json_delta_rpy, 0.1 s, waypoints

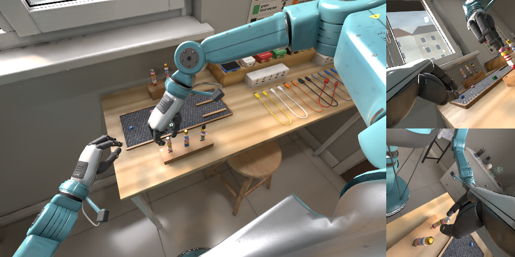R 449 -115 99, 0 0 -100, -21 98 0, 13, tips 15 27 124, 15 66 126, 6 44 71. L 519 21 55, 50 -64 -59, -54 30 -79, 2, tips 15 -38 124, 21 -55 125, 4 -56 125. Base. Camera 164 -36 527, 52 -29 -80, -49 -87 0

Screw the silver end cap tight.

{"right": {"position": {"x": 0.0, "y": 0.0, "z": 2.0}, "grip": 0.14, "thumb": {"thumb_x": 0.2, "thumb_y": 0.1, "thumb_z": 0.0}, "index": {"index_x": -0.2, "index_y": -0.4, "index_z": -0.1}, "middle": {"middle_x": 0.0, "middle_y": -0.3, "middle_z": 2.6}}, "left": {"position": {"x": 0.0, "y": 0.0, "z": 2.0}, "grip": 0.02, "thumb": {"thumb_x": -0.1, "thumb_y": -0.4, "thumb_z": 0.0}, "index": {"index_x": 0.0, "index_y": -0.2, "index_z": 0.1}, "middle": {"middle_x": 0.0, "middle_y": -0.3, "middle_z": -0.5}}, "base": {"forward": 0.0, "left": 0.6, "turn_left": 0.0}}
